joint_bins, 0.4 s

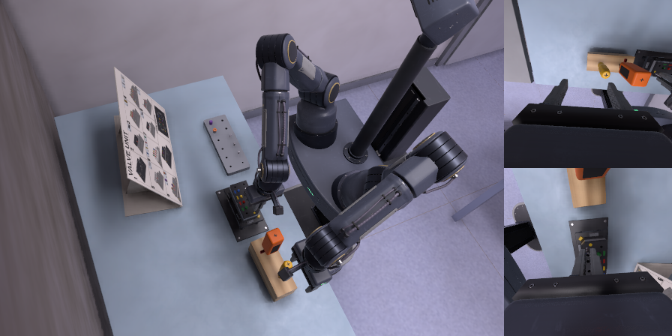R joints -26 47 20 102 -42 53 -16, 389 60 142, 8 0 -100, 100 -1 8, 8. L joints -37 13 -53 98 -9 69 -12, 407 330 285, 0 -1 -100, 0 -100 1, 76. Torso joints 595. Base. Camera 773 490 1349, -30 -40 -86, -90 42 12

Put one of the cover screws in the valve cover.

128 130 127 128 127 126 129 0 128 128 128 128 128 128 128 176 128 128 128 128
